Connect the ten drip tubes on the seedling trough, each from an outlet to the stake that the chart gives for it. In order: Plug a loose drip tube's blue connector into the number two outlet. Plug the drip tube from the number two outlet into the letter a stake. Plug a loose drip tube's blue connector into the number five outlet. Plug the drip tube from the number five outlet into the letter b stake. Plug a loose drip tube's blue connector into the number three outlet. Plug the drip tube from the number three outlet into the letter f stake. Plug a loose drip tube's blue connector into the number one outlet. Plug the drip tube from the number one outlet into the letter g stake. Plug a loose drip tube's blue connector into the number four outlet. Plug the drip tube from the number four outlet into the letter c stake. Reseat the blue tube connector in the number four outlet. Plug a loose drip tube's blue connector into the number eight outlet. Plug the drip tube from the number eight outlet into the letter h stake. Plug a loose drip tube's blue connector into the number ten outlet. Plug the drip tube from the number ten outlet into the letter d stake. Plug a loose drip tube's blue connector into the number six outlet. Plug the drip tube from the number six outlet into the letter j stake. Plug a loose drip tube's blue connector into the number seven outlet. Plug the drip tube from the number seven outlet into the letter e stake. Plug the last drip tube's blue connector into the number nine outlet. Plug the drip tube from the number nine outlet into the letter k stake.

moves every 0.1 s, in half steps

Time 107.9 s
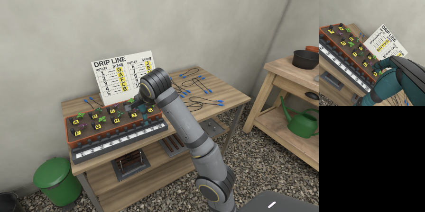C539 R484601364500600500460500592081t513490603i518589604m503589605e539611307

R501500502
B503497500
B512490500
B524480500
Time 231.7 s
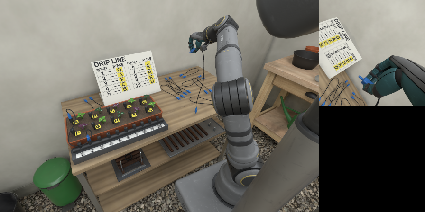C539 R540571446497591542445463575008t512530604i517550605m503550605e545560334

hold
hold
hold
hold
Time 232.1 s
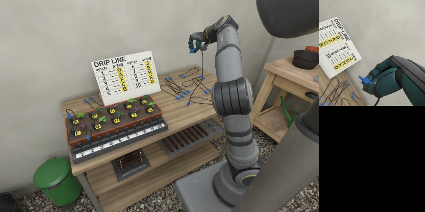C539 R540571446497591542445463575008t512530604i517550605m503550605e545560334

hold
hold
hold
hold
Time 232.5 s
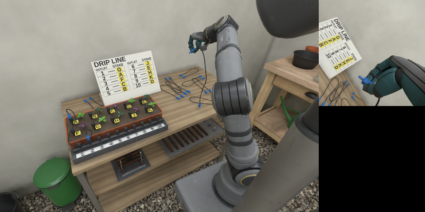C539 R540571446497591542445463575008t512530604i517550605m503550605e545560334

hold
hold
hold
hold
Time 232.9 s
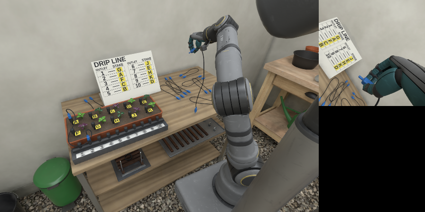C539 R540571446497591542445463575008t512530604i517550605m503550605e545560334

hold
Rt502517493i500488495m500494498
hold
hold
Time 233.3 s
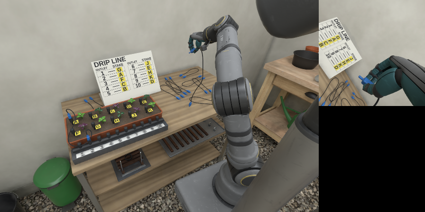C539 R540571446497591542445463575008t512530604i517550605m503550605e545560334

hold
hold
hold
hold
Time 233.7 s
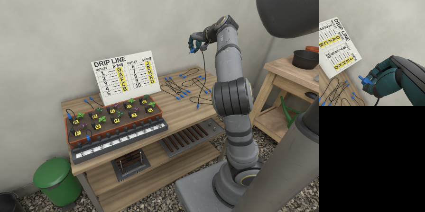C539 R540571446497591542445463575008t512530604i517549605m503550605e545560334

hold
hold
hold
hold
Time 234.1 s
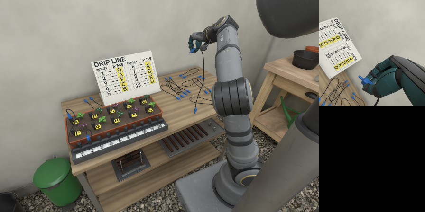C539 R540571446497591542445463575008t512530604i517549605m503550605e545560334

hold
hold
hold
R499500488
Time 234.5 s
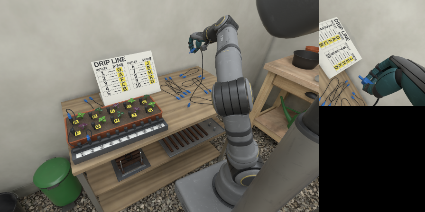C539 R540571446497591542445463575008t512530604i517549605m503550605e545560334

R497498474
R492498452
R490498436
R487498418
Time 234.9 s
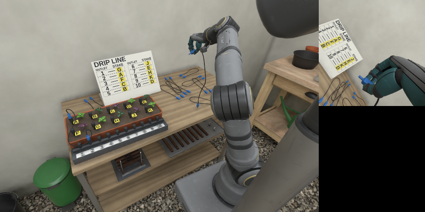C539 R539571442497591542445463575008t512530604i517549605m503550605e543560329

R485498404
R484496396
R485496392
R485496398
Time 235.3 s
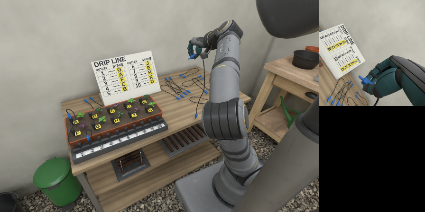C539 R537571426497590542445463575008t512530604i517549605m503550605e536564317

R485498406
R488500424
R491502442
R496502464
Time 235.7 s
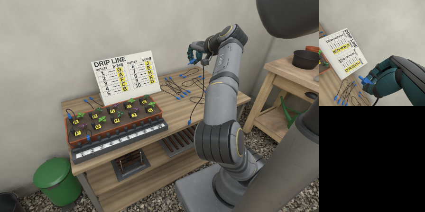C539 R534571413497590543445463575008t512530604i517549605m503550605e531569307

hold
hold
R500500500
hold
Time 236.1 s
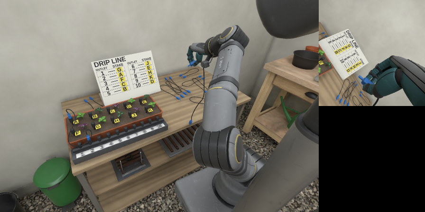C539 R534571410497591542445463575008t512530604i517549605m503550605e531571305

hold
hold
hold
hold
